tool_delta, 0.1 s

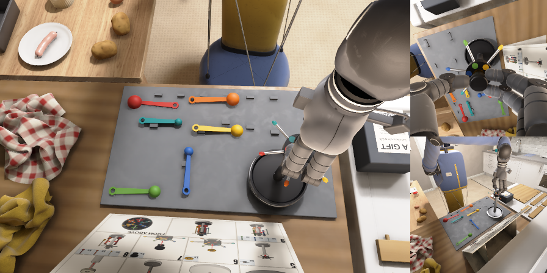R 145 454 171, -2 100 4, -37 3 -93, 23, tips 0 -26 158, 15 20 159, -15 19 160. Base. Camera 1555, -5 92 38, 100 5 0

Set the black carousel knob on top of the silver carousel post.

R500500503500499496507t500496500i500505500m500505500 B500500500
